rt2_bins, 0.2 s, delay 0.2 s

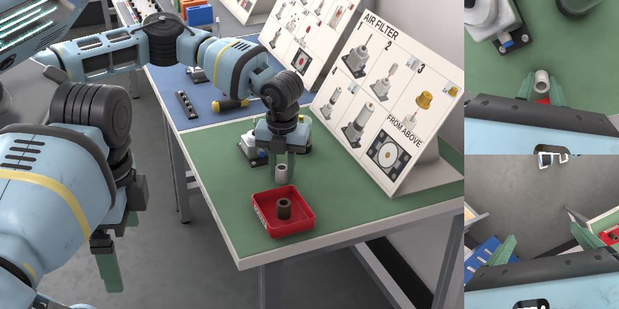R 380 -207 263, 0 0 -100, 0 100 0, 110. L 622 275 25, 1 1 -100, 96 -29 0, 29. Base. Camera 558 -724 774, -4 82 -57, 100 1 -5

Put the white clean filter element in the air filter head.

0 128 128 128 128 128 128 0 127 128 136 128 128 131 201 128 128 128
